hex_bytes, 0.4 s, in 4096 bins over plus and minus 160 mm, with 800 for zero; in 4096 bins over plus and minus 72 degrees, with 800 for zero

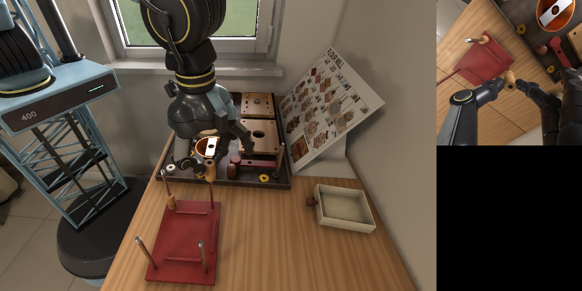R -31 320 313, 4 100 3, 77 -5 63, 17, tips 0 -20 175, 30 101 174, 0 20 178, -30 94 176. Camera 1364, -2 66 75, 100 3 0

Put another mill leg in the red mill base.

8097F0872800800800FBA800800800800800800800800800800800800
